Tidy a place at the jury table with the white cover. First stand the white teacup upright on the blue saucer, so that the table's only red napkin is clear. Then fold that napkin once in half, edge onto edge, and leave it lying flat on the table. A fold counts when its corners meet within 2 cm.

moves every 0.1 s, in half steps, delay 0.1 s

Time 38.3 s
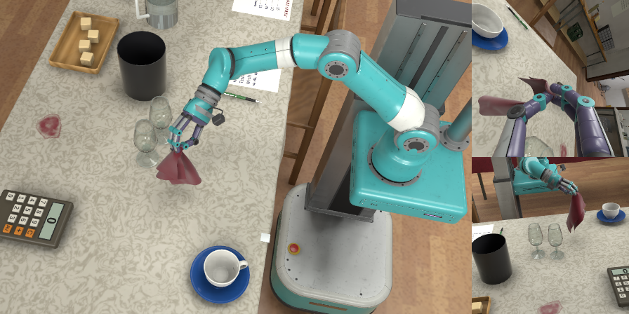C557 R491750417455551427434425489000t500497620i510506622m490506622e576696446

hold
hold
hold
hold
hold
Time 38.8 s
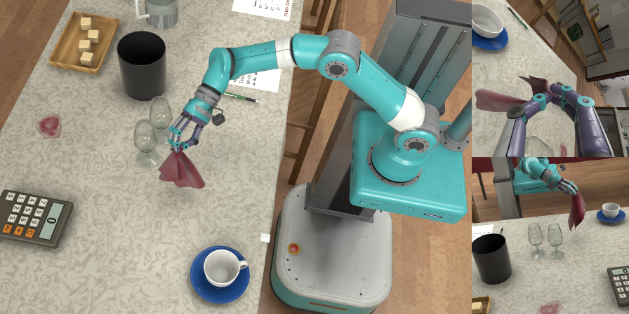C557 R491750417455551427434425489000t500497620i510506622m490506622e576696446

hold
hold
hold
hold
hold
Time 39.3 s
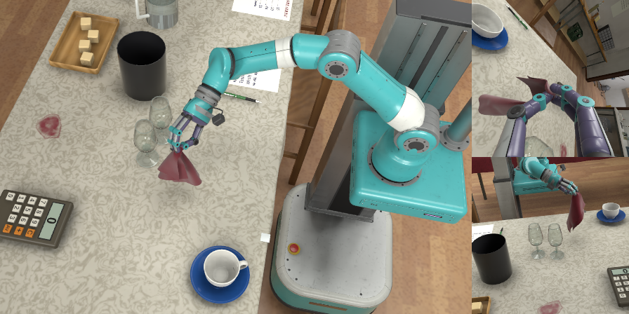C557 R491750417455551427434425489000t500497620i510506622m490506622e576696446

hold
hold
hold
hold
hold
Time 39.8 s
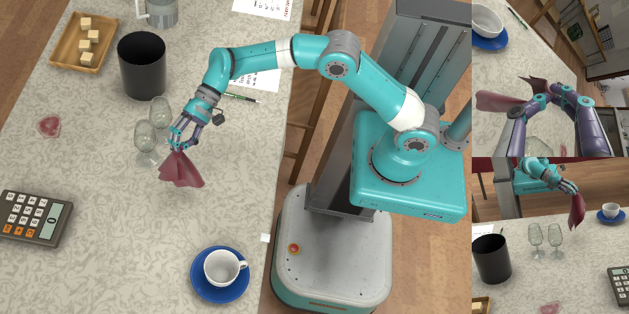C557 R491750417455551427434425489000t500497620i510506622m490506622e576696446

hold
hold
hold
hold
hold
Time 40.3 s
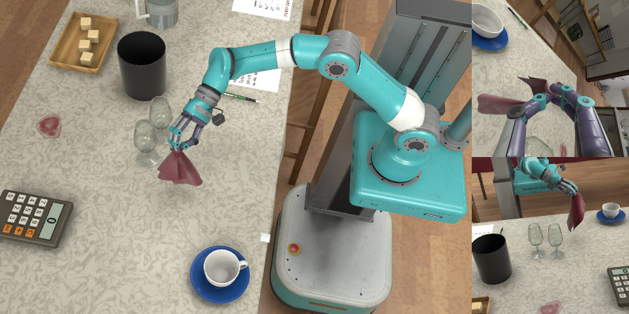C557 R491750417455551427434425489000t500497620i510506622m490506622e576696446

hold
hold
hold
hold
hold
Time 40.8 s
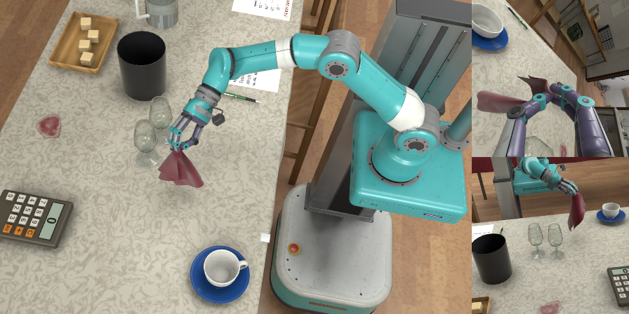C557 R491750417455551427434425489000t500497620i510506622m490506622e576696446

hold
hold
hold
hold
hold
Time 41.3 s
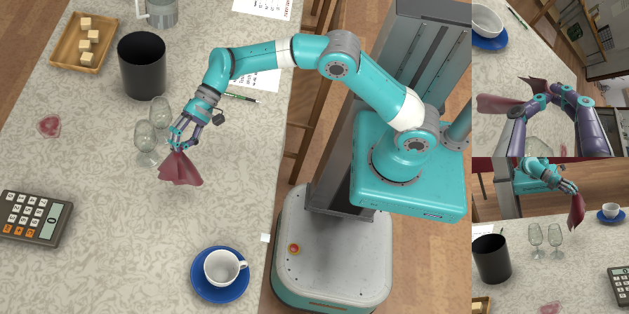C557 R491750417455551427434425489000t500497620i510506622m490506622e576696446

hold
hold
hold
hold
hold
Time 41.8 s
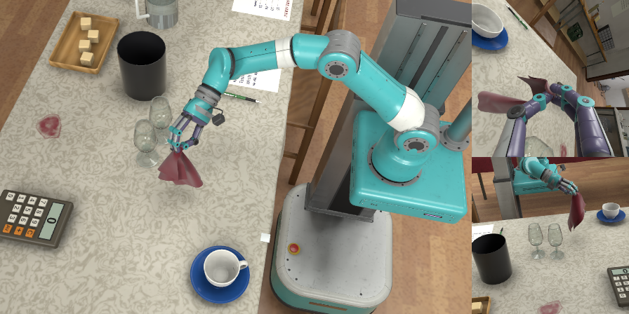C557 R491750417455551427434425489000t500497620i510506622m490506622e576696446

hold
hold
hold
hold
hold
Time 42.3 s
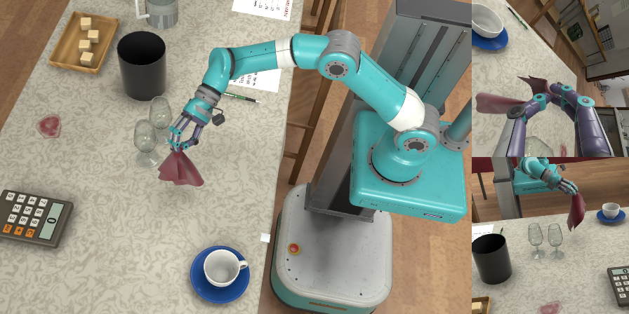C557 R491750417455551427434425489000t500497620i510506622m490506622e576696446

hold
hold
hold
hold
hold
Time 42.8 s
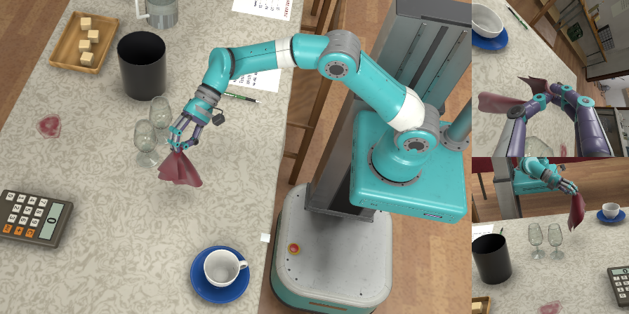C557 R491750417455551427434425489000t500497620i510506622m490506622e576696446

hold
hold
hold
hold
hold
hold
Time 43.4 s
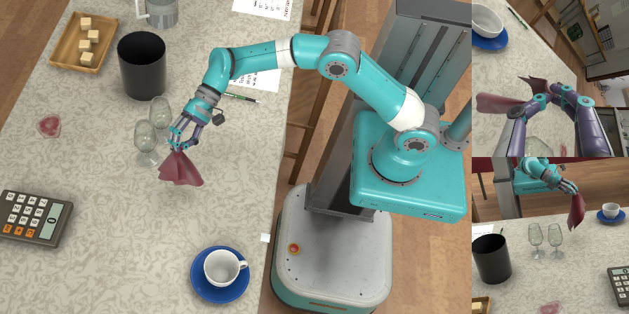C557 R491750417455551427434425489000t500497620i510506622m490506622e576696446

hold
hold
R511514503498490497500
R524532504495478491500
R533546503493468485500
R539550499494464483500
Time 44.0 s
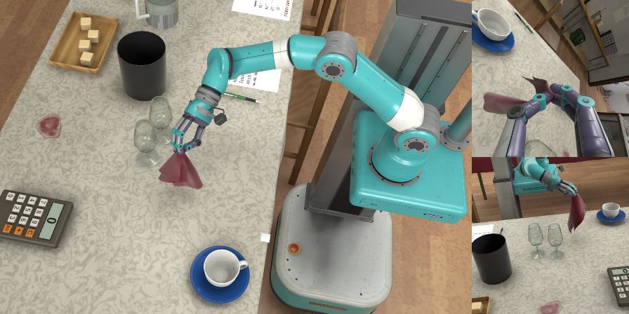C557 R494754417462551423433427485000t500497620i510506622m490506622e574699447

R546550495502466485500
R551546492511470487500
R555540490516472488500m500488494
R556538489518472487500
R558536488514474489500
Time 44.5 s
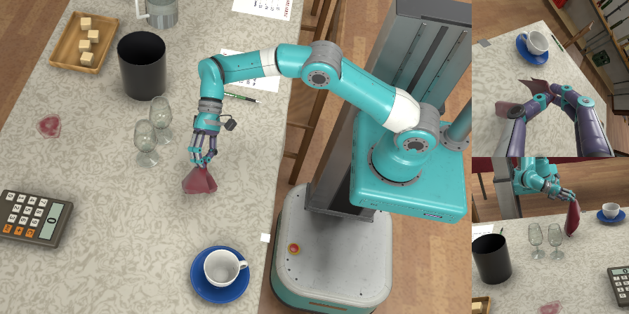C557 R507766416494558418432438462000t500497620i510506622m490506622e569707448

R560536491511478491500
R562534497505484492500
R561532500501486494500
R561532505500488496500
R562532506500488496500
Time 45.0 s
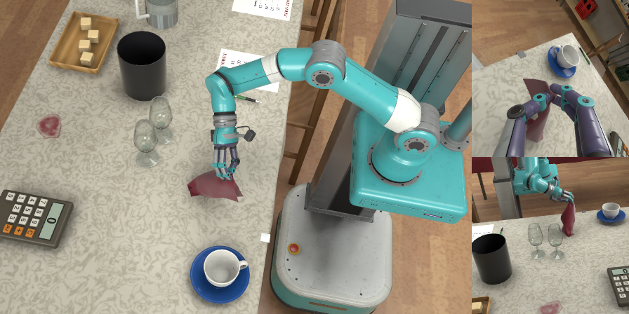C557 R524776414513563424436446445000t500497620i510506622m490506622e571704447

R561532507499488494500
R558534511498488497500
R546536521501488502500
R530536533505488509500
R510532543507488515500
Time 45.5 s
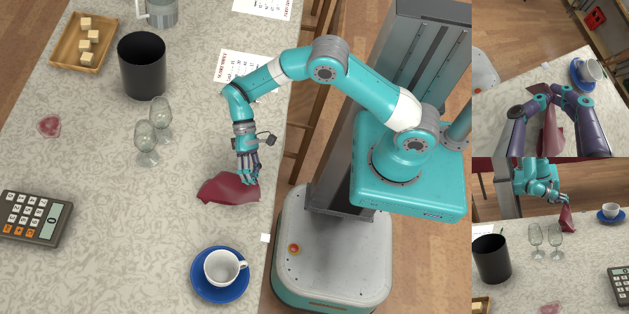C557 R540786418522562425441447439000t500497620i510506622m490506622e572703449

R494526548509488518500
R486524551510490520500
R485524549507492519500
R485524549507492519500
R484522550510492520500
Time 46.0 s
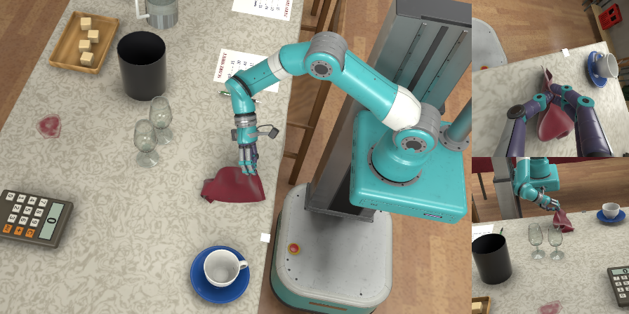C557 R539793431518570431456443430000t500497620i510506622m490506622e572706455

R484522550510492520500
R484522550509492518500
R484522550509492518500
R485522549508492521500
R487518543507492519500
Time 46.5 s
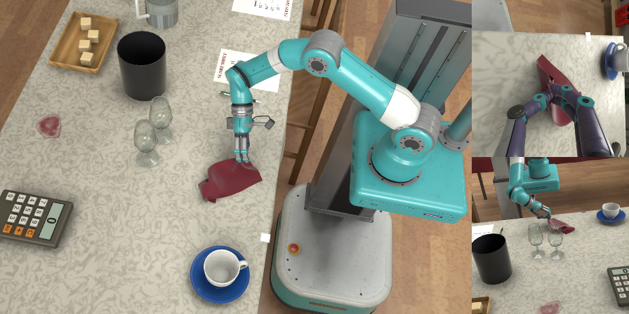C557 R534800445510578438473442423000t500497620i510506622m490506622e572710461

R489516535506494513500
R493510519504496507500
hold
hold
hold
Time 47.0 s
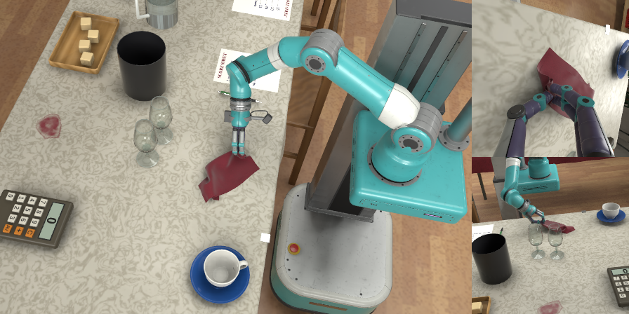C557 R532803452505581441483443420000t500497620i510506622m490506622e572713464

hold
R492482495496510500500
R485462491490522499500
R477446486483530496500
R472436484481534495500
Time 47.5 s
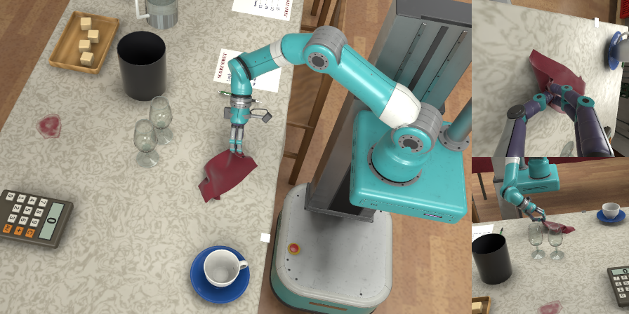C557 R529798450499578437474439425000t500497620i510506622m490506622e574710464

R469430484481536495500
R470428486479538496500
R469430488479538496500
R465432493480536498500
R461434501482532497500m500489495
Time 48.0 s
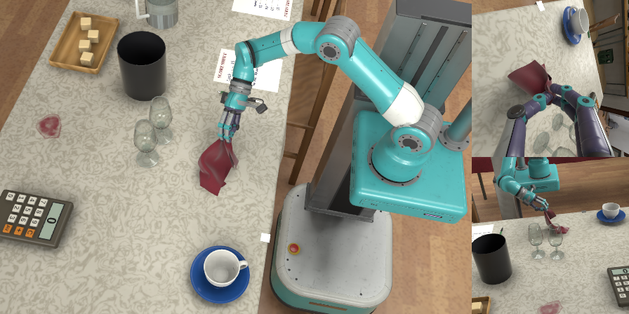C557 R520778447478566428449429451000t500497620i510506622m490505622e578702463

R460434508483530496500
R459434513485530498500
R460436515485530498500
R459438518485528498500
R459440518486526499500
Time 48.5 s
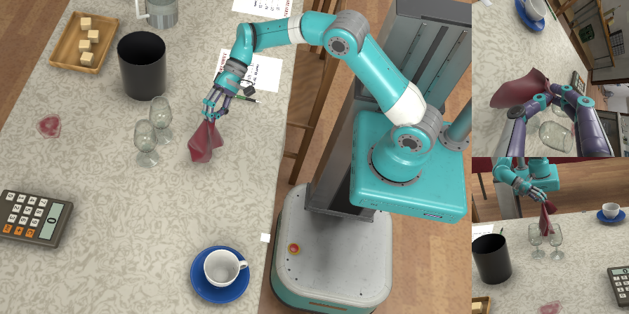C557 R509760449459556428436426478000t500497620i510506622m490505622e582696462

R467450515488522500500
R476464510492518498500
R487482506494510499500
hold
hold
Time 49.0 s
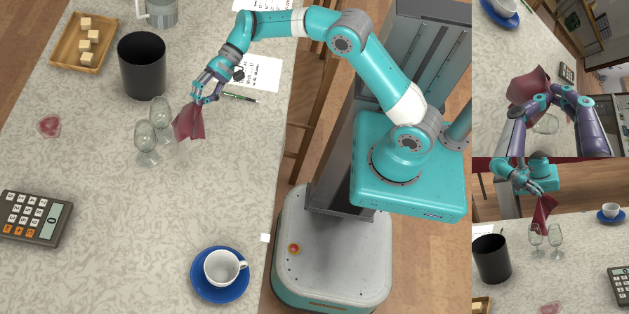C557 R502750452449551431433426494000t500497620i510506622m490505622e583695462

R500500500
hold
hold
hold
hold
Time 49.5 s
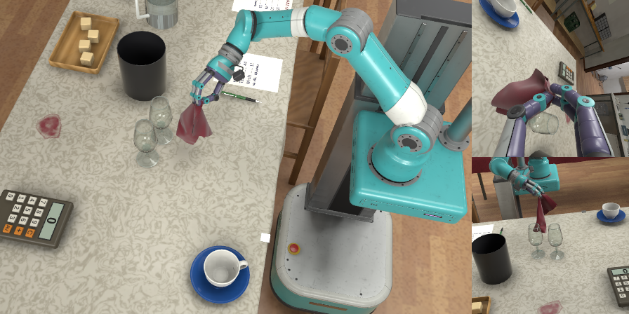C557 R502750453449551431434425494000t500497620i510506622m490505622e583695462

hold
hold
hold
hold
hold
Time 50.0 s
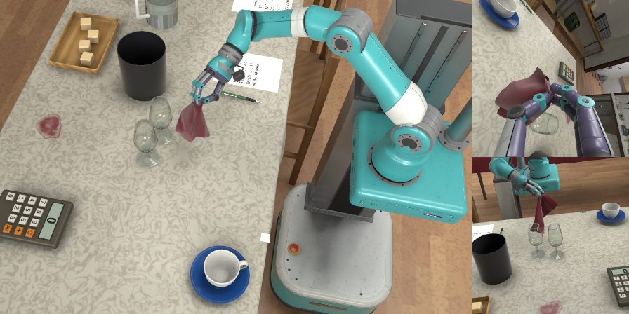C557 R502750453449551431434425494000t500497620i510506622m490505622e583695462

hold
hold
hold
hold
hold
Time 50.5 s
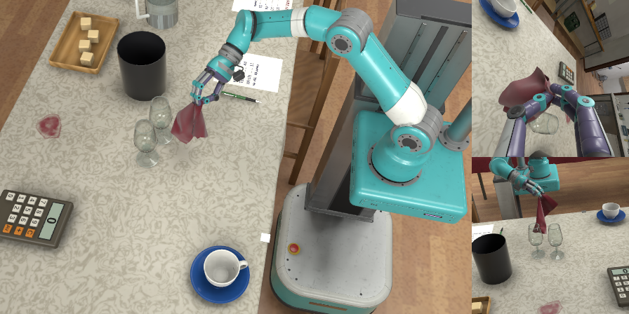C557 R502750453449551431434425494000t500497620i510506622m490505622e583695462

hold
hold
hold
hold
hold
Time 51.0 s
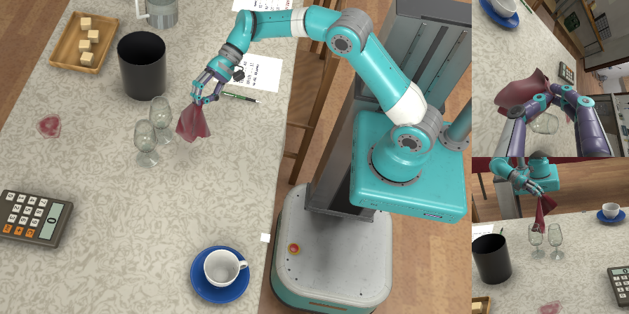C557 R502750453449551431434425494000t500497620i510506622m490505622e583695462

hold
hold
hold
hold
hold
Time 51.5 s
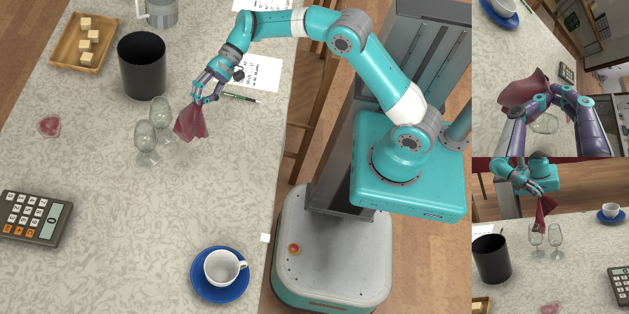C557 R502750453449551431434425494000t500497620i510506622m490505622e583695462

hold
hold
hold
hold
hold
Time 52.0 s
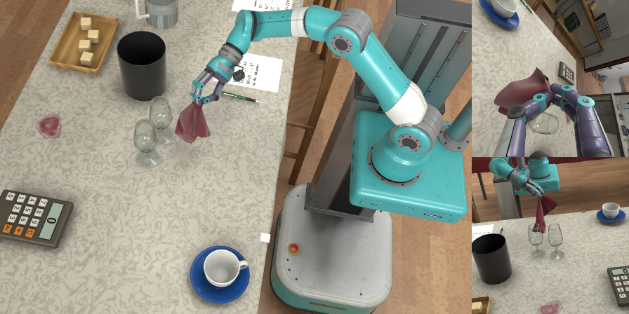C557 R502750453449551431434425494000t500497620i510506622m490505622e583695462

hold
hold
hold
hold
hold
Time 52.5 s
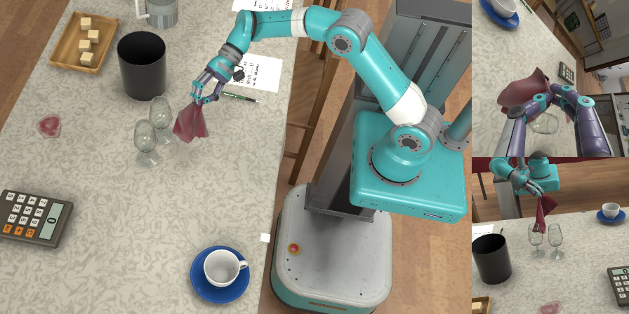C557 R502750453449551431434425494000t500497620i510506622m490505622e583695462

hold
hold
hold
hold
hold
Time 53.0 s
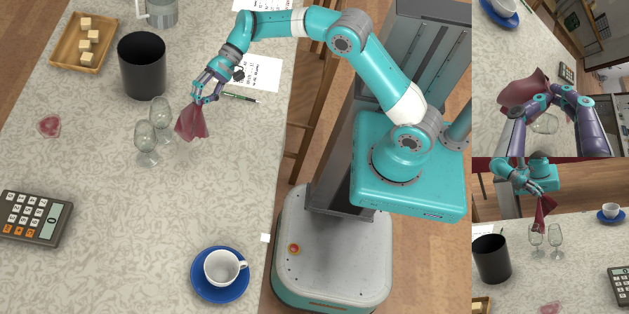C557 R502750453449551431434425494000t500497620i510506622m490505622e583695462

hold
hold
hold
hold
hold
hold
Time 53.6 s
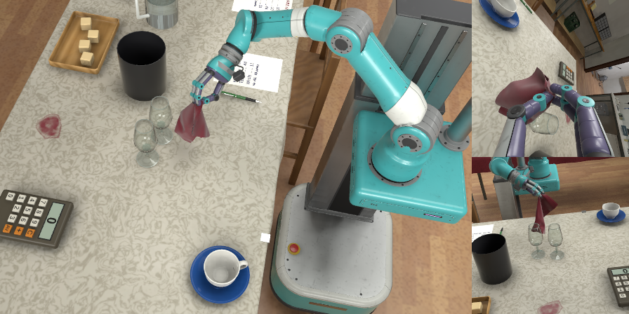C557 R502750453449551431434425494000t500497620i510506622m490505622e583695462

hold
hold
hold
hold
R516502514501498497500
R531504528503494493500
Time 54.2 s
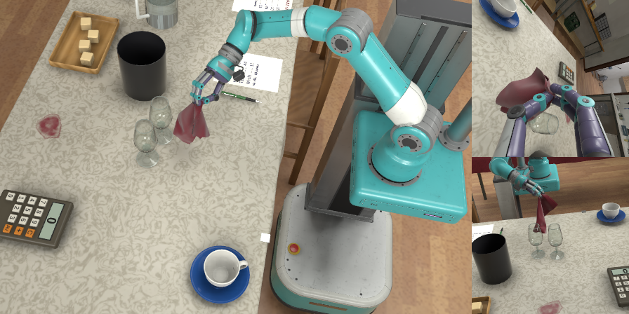C557 R502750453449551431434425494000t500497620i510506622m490505622e583695462

R544504541504490491500
R551506549504488488500
R556508553506488487500
R557512547505488485500
R553524521502492480500
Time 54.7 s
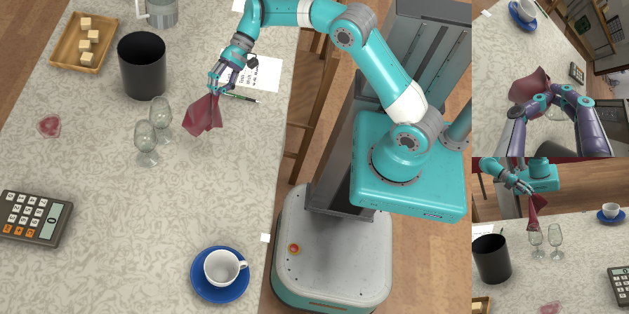C557 R514752464459558429428432486000t500497620i510506622m490505622e587695468

R544536492497496476500
R531542467493500474500
R520542452492502475500
R516542446493504476500
R515540444494504478500
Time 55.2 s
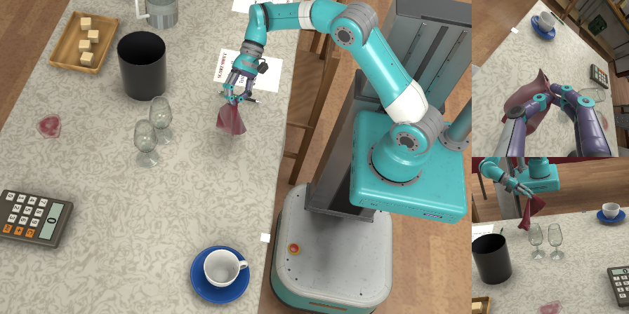C557 R525761461474562426416447486000t500497620i510506622m490505622e587695468

R512538443497504476500
R508536441505504474500
R506532438516504472500
R504528434525504468500
R501526433528504466500
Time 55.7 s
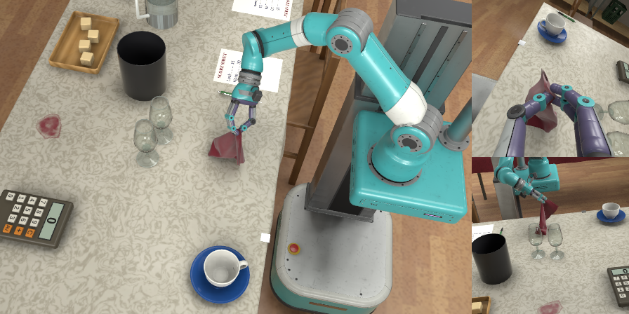C557 R528772444486568428406469489000t500497620i510506622m490505622e583694460

R499526433528504466500
R497526434528506466500
R499526433528508466500
R501530436524514474500
R503536440519524481500
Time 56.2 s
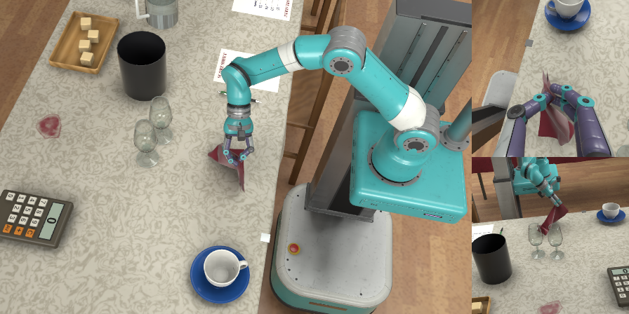C557 R529780427508586449401504490000t500497620i510506622m490505622e577694445

R507538442514534489500
R504540446511542495500
R494544456509542499500
R480544468507536500500
R466538486
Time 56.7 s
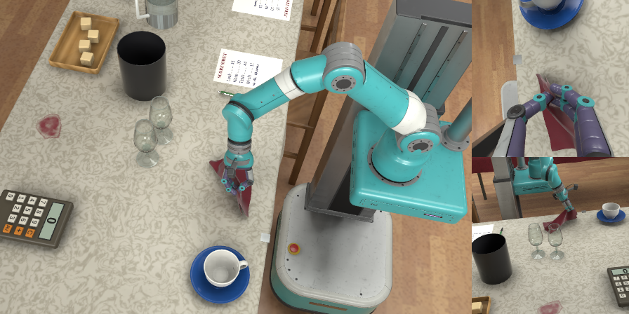C557 R529791412503591459403513522000t500497620i510506622m490505622e576695434

R455530504497502502500
R450524514494496501500
R449522517494496501500
R449520517494494501500
R449520517495496503500
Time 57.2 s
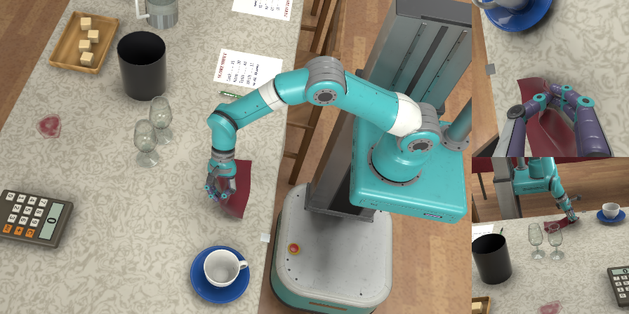C557 R517799412501591458405514528000t500497620i510506622m490505622e568706435

R456518516495496503500
R465516512495496503500
R481510507
hold
hold
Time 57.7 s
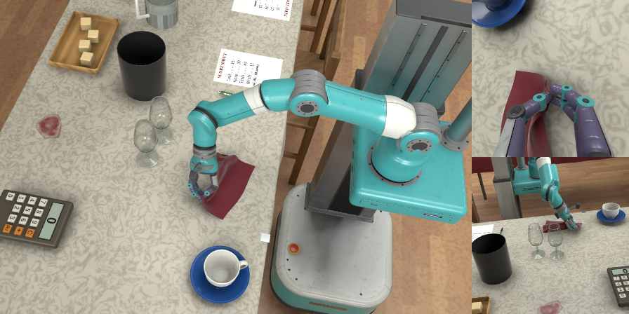C557 R507803415501589454404514523000t500497620i510506622m490505622e563720438

R500498500
hold
Rt500505497i500495497m500496497
R500500500t500491501i500506500m500508500
Rt500481502i500514501m500516501
Rt500480503i500516502m500517502
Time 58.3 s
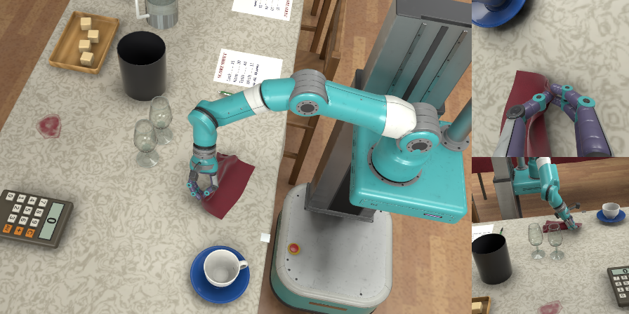C557 R507803415501589454404513523000t500496619i510507622m490506622e563719438

Rt500487502i500511501m500511501
hold
hold
hold
hold
R499482506i500501500m500501500
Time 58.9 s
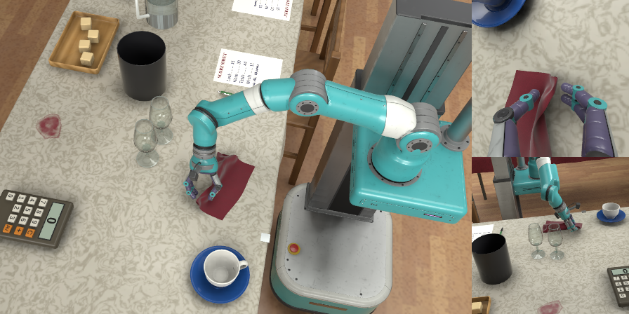C557 R507803415501589454404513523030t500477623i510522623m490522623e563719438

R500464512t500498500i500503500m500503500
R504456518502500499500
R510456524509502499500t500496500i500503500m500503500
R524470532531504500500t500493500i500507500m500507500
R539486537551508499500t500496500i500503500m500503500
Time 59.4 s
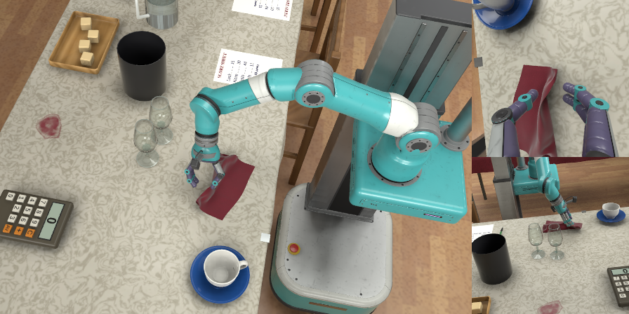C557 R508794421500591459404512525036t500474623i510525623m490525623e565713439

R546496540560508498500t500490500i500510500m500510500
R547502542557508500500t500497500i500504500m500503500
R544508546536504501500t500490500i500511500m500511500
R542514549514502501500t500497500i500504500m500504500
R541520552t500489500i500510500m500511500
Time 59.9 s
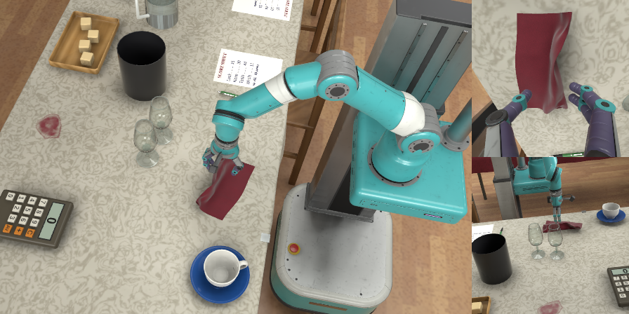C557 R520794433498600499406498533057t500464623i510535623m490535623e573698433

R539522549t500496500i500504500m500504500
R532518541t500492500i500508500m500508500
R524514532
R512508516
R503502505502500499500
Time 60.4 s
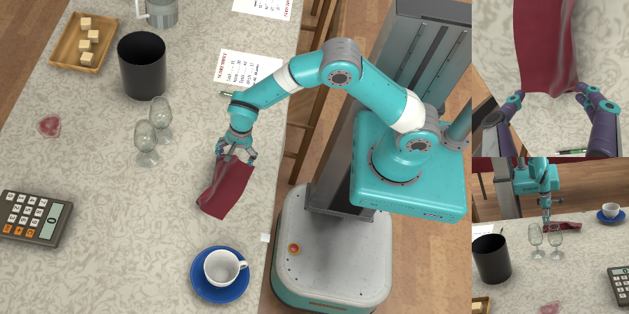C557 R529799444498600500406498534075t500455623i510544623m490544624e576695439

hold
hold
R501512502501504502500t500498500i500501500m500501500
R500526504501508502500i500502500m500502500
R500530504501508502500
